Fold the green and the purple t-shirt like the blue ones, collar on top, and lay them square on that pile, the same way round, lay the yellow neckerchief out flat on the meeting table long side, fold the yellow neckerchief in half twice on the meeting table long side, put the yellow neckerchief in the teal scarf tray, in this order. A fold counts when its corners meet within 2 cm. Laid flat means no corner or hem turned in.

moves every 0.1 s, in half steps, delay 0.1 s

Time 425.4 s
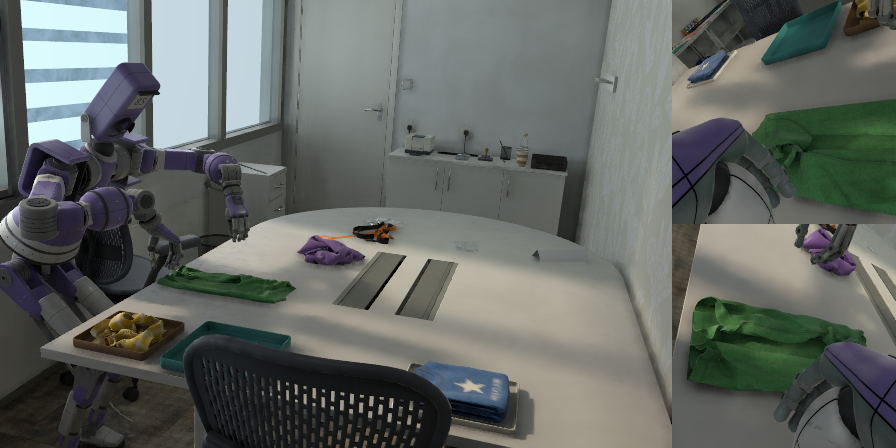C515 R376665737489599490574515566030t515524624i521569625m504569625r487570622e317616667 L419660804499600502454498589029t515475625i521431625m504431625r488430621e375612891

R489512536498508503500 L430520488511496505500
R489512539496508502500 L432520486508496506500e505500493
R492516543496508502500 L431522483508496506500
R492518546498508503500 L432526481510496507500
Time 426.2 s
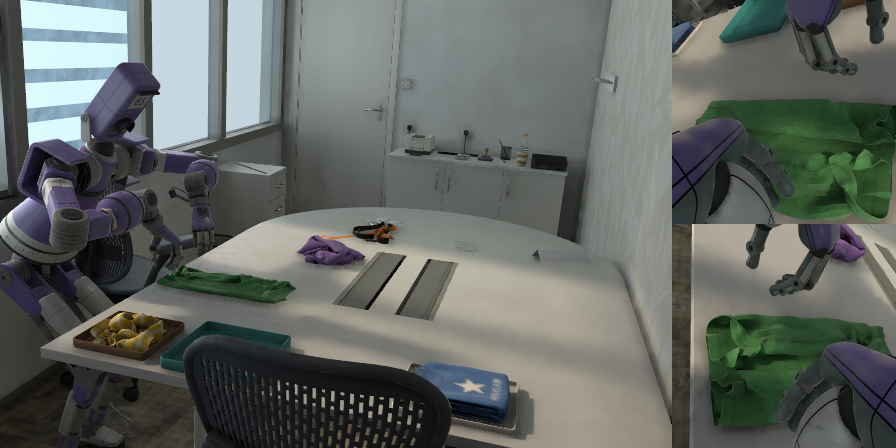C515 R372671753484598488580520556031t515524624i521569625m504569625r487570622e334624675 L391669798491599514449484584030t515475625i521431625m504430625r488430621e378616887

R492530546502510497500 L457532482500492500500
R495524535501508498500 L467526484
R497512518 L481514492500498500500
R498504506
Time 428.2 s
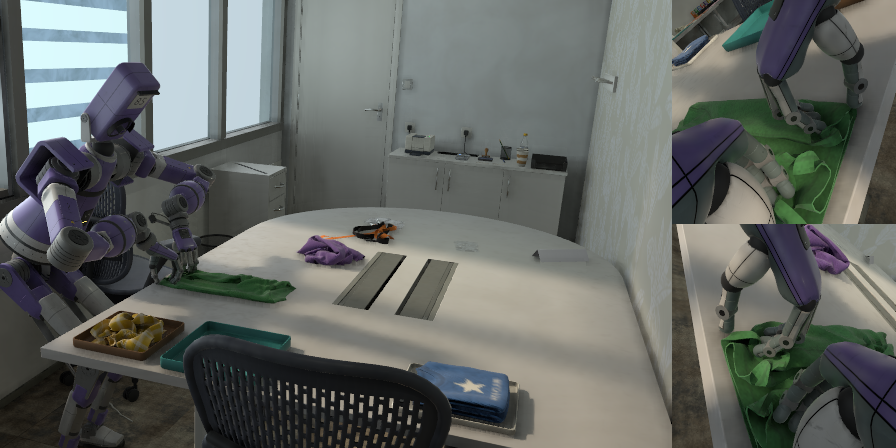C515 R371688765499600499587501550030t515524624i521569625m504569625r487570622e330639680 L379688792500600501442499582030t515475625i521431625m504430625r488430621e373630887

hold
Rm501501501
Rt500502500i500499500m500499501r500497500 Lt500496500i500501501m500502501r500502500
Rt500504500i500496500m500496500r500494500 Lt500494500i500503501m500504501r500504500
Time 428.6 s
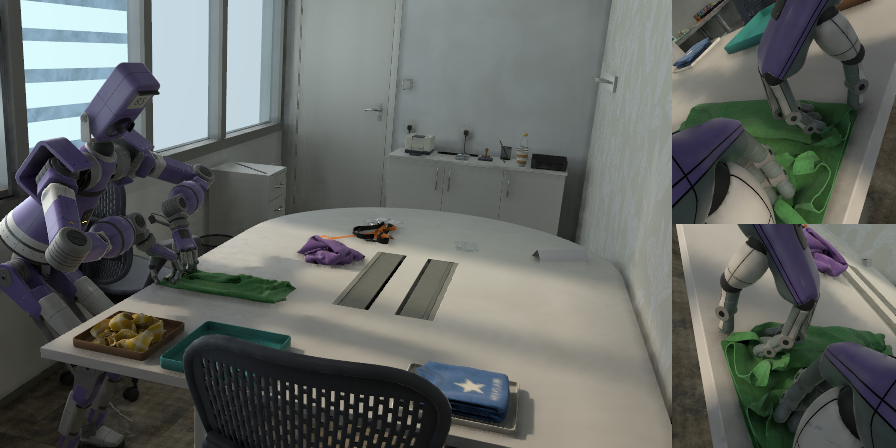C515 R371688765501600500587499550030t515524624i521569625m504569625r487570622e330639679 L379688792501600499442501582029t515475625i521431625m504431625r488430621e373630887

Rt500504500m500496500 Lt500494500i500504500m500505500r500504500
Rt500504500i500496500m500496500r500494500 Lt500495500i500506500m500506500r500504500
Rt500504500i500496500m500496500r500494500 Lt500495500i500506500m500506500r500504500
Rr500494500 Lt500495500i500505500m500506500r500504500
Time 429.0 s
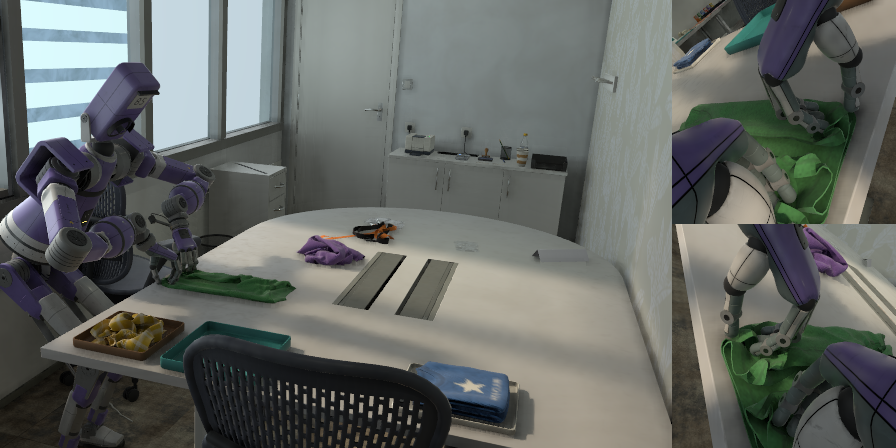C515 R371688765501600500587499550021t515528624i521564625m504564625r487563622e330639679 L379688792501600499442501582016t515468625i521437625m504437626r488435621e373630887

Rt500504500i500496500m500496500r500494500 Lt500495500i500506500m500506500r500504500
Rt500504500i500496500r500494500 Lt500495500i500506500m500506500r500504500
Rt500504500i500496500m500496500r500494500 Lt499494500i500506500m500506500r500504500
Rt500504500i500496500m500496500r500494500 Lt499494499i500500499m500507499r500505500
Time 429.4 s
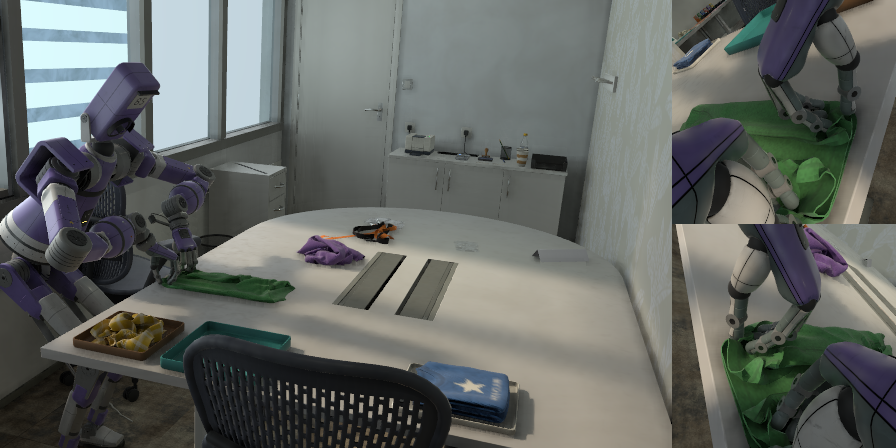C515 R371688765501600500587499550012t515533624i521561625m504560625r487555622e330639679 L379688792501600499442501582004t516463625i521442626m504444626r488441621e373630887

Rt500504500i500495500m500496500r500494499 Lt500493499m500507499r500505500
Rt500504500i500495500m500496500r500495499 Lt500493499m501507499r500505500
Rt500505500i500494500m500496501 Lt500494499m501502499r500505500
R500508497t500505500i500494500m500496501 Lt501490496i500504499m501504497r500505500
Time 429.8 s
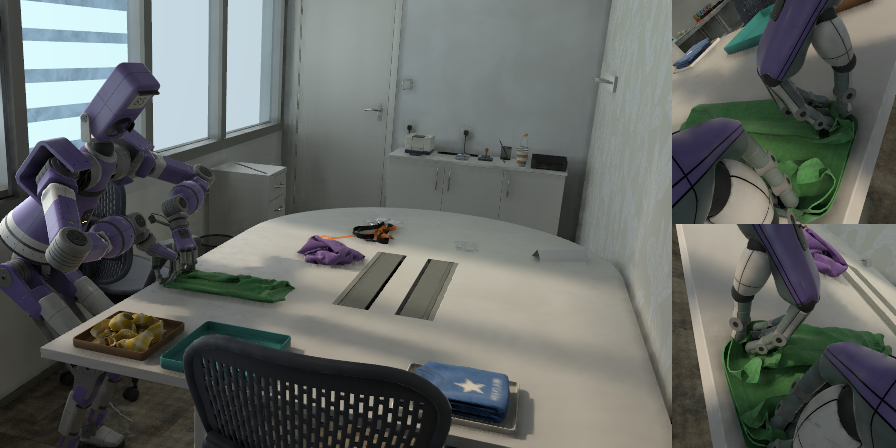C515 R371688765501600500587499550005t515537625i521557626m504556625r487548621e330639679 L379688792501600499442501582001t515460626i521442625m504448627r488447622e373630887

R505500496498502503500t500506500i500498499m500495500 L503500502505500503500t502482492i499509497m501507496
R512490494494502508500t500508499m500494499 L510488500508500506500t502475489i499513496m501510496
R523474492494500513500t500505499m500493499e535470505 L522472496510500507500
R531458490492500514500t501510497i499492498m500497498e544458504 L531456495511500508500
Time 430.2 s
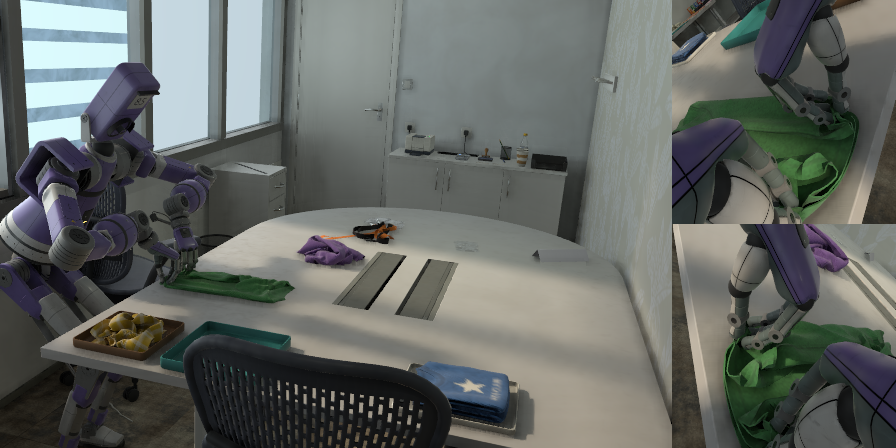C515 R373686764497600498587504549002t515538626i521556626m504553627r487547621e332638680 L380687792498600503443496582000t516458625i521443625m505447627r488451622e374629886

R537450489493500510500t502519493i499486496m501495496 L533450494511498508500m500510495
R539450491495502507500t503528489i498483494m501492495 L535450493
R541452490t503528488i498484493 L542452493503498502500r500501500
R543458491500502503500 L546458491503498502500e519468487
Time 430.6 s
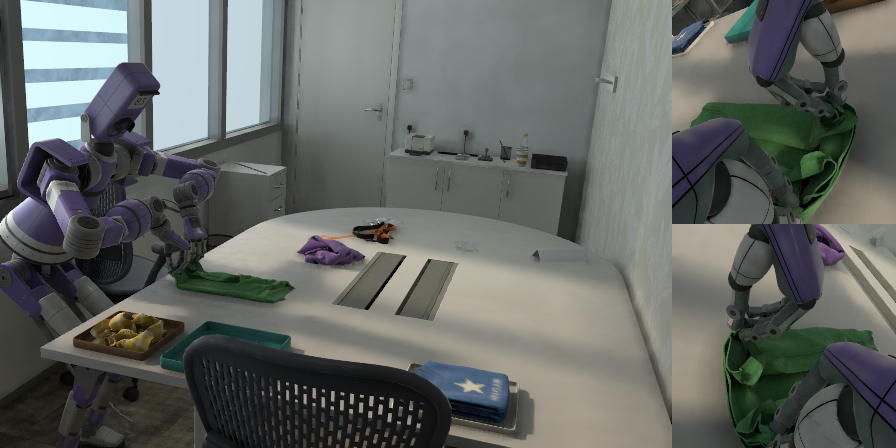C515 R380676762490599494587512548000t514538626i520553626m503553626r487547621e340630681 L387676791494599509442489581000t516458625i521443625m504448627r488451621e380622882

R546458491499502502500 L548462487502498501500e520470482
R550458489499502502500 L548464487502496501500
R550460489499504502500 L546464491502496501500
R549462490499504502500 L546462491502496501500
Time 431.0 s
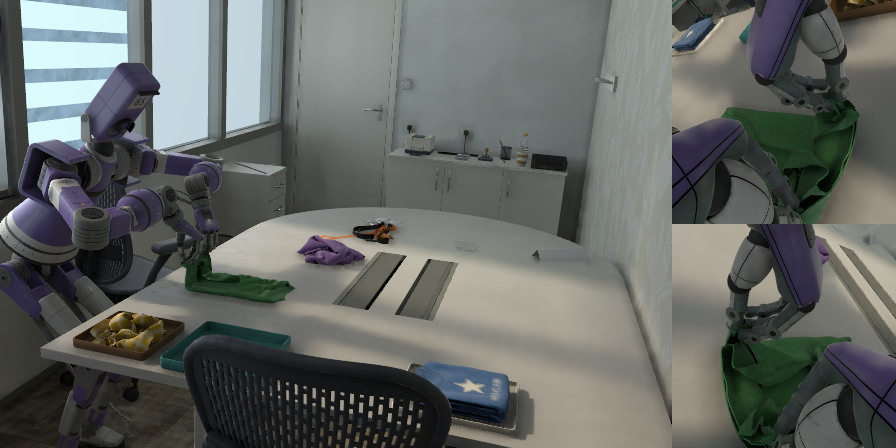C515 R391667759488599494588513546000t513538625i517553626m503553626r487547621e344624682 L398667788492599511440487579000t516458625i521443625m504448627r488452621e384617879

R549464490499504502500 L546462491502496501500
R548464487499506502500 L549464490502496501500
R548464487499506502500e521472512 L550464491502494501500
R550464491499506502500 L551462490502494501500
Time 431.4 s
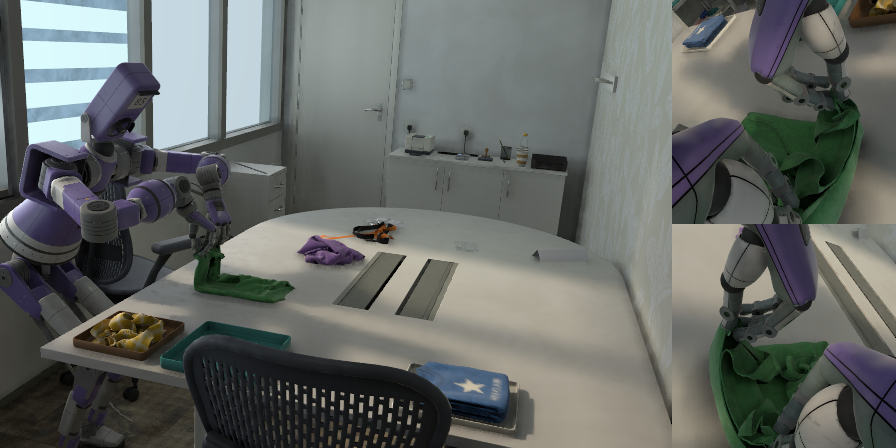C515 R401659757486599493589515543000t513538625i517553626m503553626r487547621e349620684 L408659786490599512438485577000t516458625i521443625m504448627r488452621e387613875

R550464491499506502500 L550464491502494501500
R548464487499506502500 L550466489502494501500
R542470488 L542468488503494500500
R533478491498504499500 L533474491e510480483
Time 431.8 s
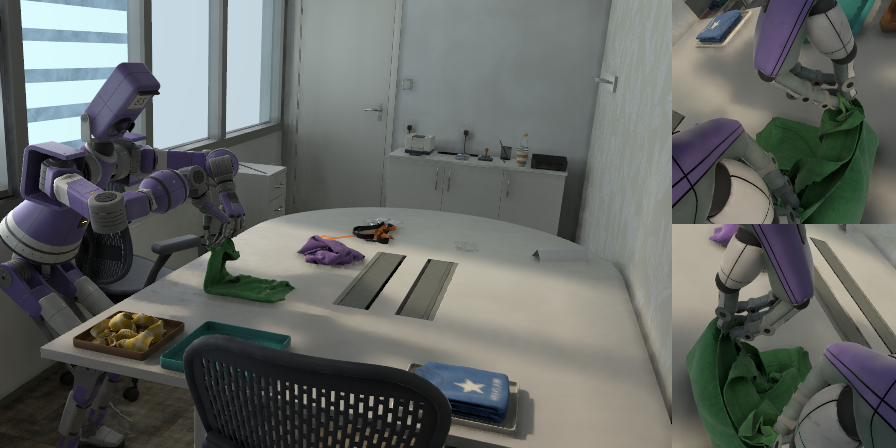C515 R412651755484599494590517539000t513538625i517553626m503553626r487547621e354614688 L419651784488599513435483574000t516458625i521443625m504448627r488452621e390609869

R521484495 L522484496500498500500
R508494499 L508494499
R503498500500500500500
hold
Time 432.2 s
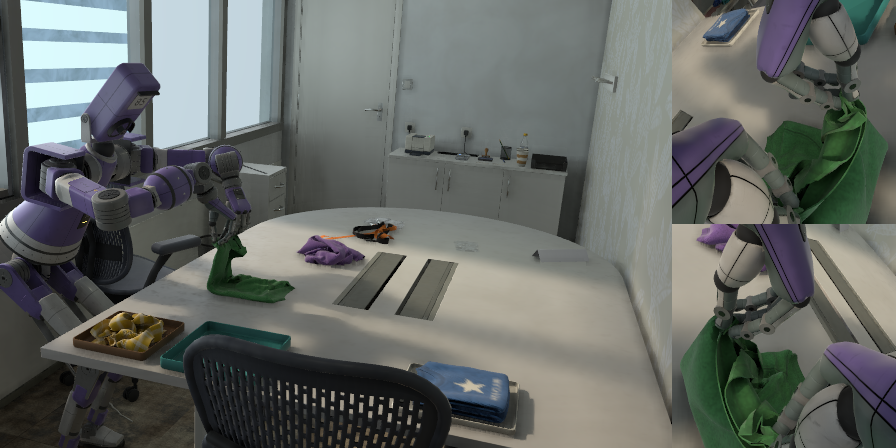C515 R416648754485599493591517538000t513538625i517553626m503553626r487547621e356613689 L423648783488598513434482573000t516458625i521443625m504448627r488452621e392606867

L500500500
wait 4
R510508497500502500500 L511506498
R522516493 L524514497498498499500
R533524491501504498500 L534522497498496499500
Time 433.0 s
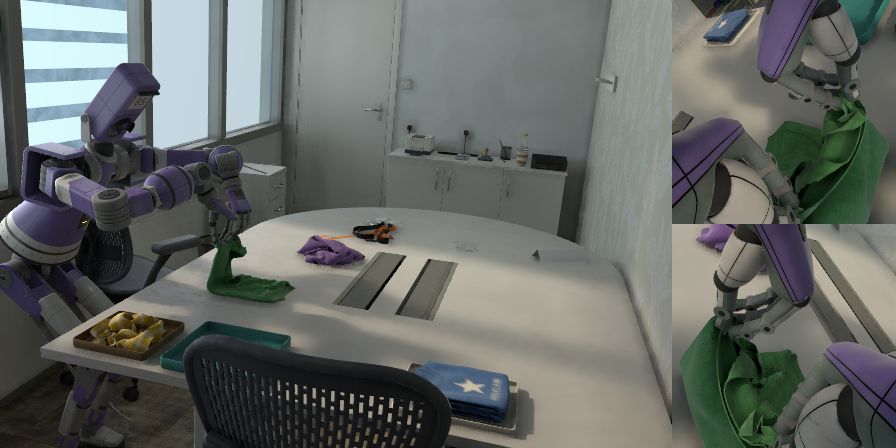C515 R416649753485599493591517537000t513538625i517553626m503553626r487547621e356613690 L424649783488599513434483573000t516458625i521443625m504448627r488452621e392606866

R540528489502506497500 L541528497498494496500
R541530487501506496500e504508508 L544530497498494496500
R541530487501504496500 L542530496497496498500
R541530487502504494500 L543530494497496498500
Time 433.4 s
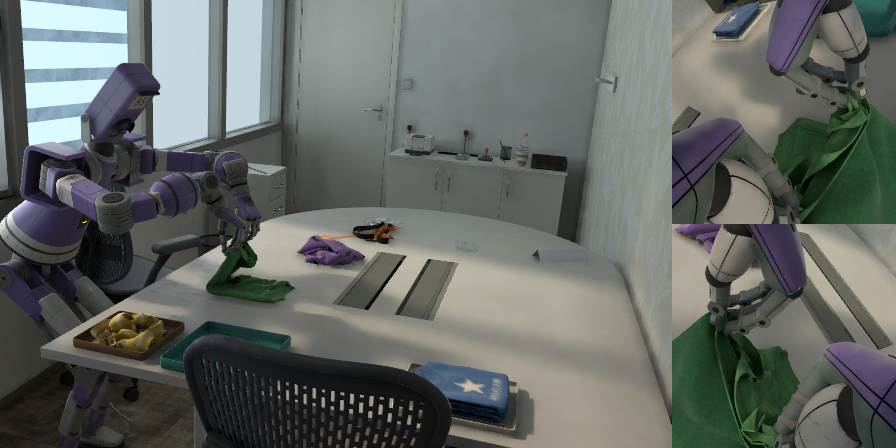C515 R425654751486599495593515534000t513538625i517553626m503553626r487547621e357615692 L432654782490599511431485571000t516458625i521443625m504448627r488452621e393609864

R542534486502506494500 L545530492496494495500
R542532486501506496500 L543532491496494495500
R541532487501504496500 L543534494496494495500
R540532489502506494500 L542534493496494495500
